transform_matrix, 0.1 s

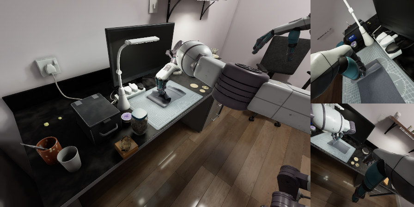R 570 -109 336, 0 0 -100, 100 0 0, 119, tips 21 -14 152, 30 130 154, 6 130 155. L 958 226 74, 0 0 -100, 1 -100 0, 0, tips 20 -50 154, 30 -65 155, 5 -62 155. Camera 499 784 530, 53 -59 -61, -71 -70 6
right matrix: 0.000 1.000 0.000 0.570 1.000 0.000 -0.001 -0.109 -0.001 0.000 -1.000 0.336; gripper: 0.119; thumb: 0.021 -0.014 0.152; index: 0.030 0.130 0.154; middle: 0.006 0.130 0.155
left matrix: 1.000 0.014 0.000 0.958 0.014 -1.000 0.000 0.226 0.000 0.000 -1.000 0.074; gripper: 0.000; thumb: 0.020 -0.050 0.154; index: 0.030 -0.065 0.155; middle: 0.005 -0.062 0.155

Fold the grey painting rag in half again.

right matrix: 0.000 1.000 0.001 0.570 1.000 0.000 -0.001 -0.109 -0.001 0.001 -1.000 0.336
left matrix: 1.000 0.011 0.001 0.960 0.011 -1.000 -0.004 0.179 0.001 0.004 -1.000 0.061; thumb: 0.024 -0.076 0.143; index: 0.029 -0.048 0.147; middle: 0.006 -0.053 0.151
